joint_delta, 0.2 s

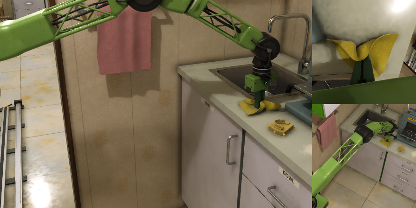R joints 13 67 56 0 58 67, 1099 -240 876, 0 0 -100, -99 -17 -1, 2. Torso joints 711. Base. Camera 335 -1376 1490, 28 87 -41, 95 -31 -2

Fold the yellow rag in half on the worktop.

R500503494498508501510 B500500500
